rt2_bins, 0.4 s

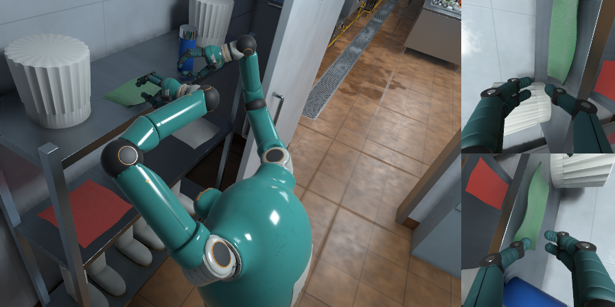R 465 -257 1388, 73 48 -49, 40 28 87, 21, tips 0 -20 146, 12 18 146, -12 18 146. L 467 -49 1387, 96 0 -29, -29 1 -96, 20, tips 0 19 146, 12 -18 147, -12 -18 146. Camera -134 662 1950, 27 -72 -64, -86 -48 18

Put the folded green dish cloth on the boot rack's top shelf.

0 104 144 141 137 113 96 213 128 128 128 128 128 128 128 128 128 106 140 140 128 107 128 214 128 128 128 128 128 128 128 128 128
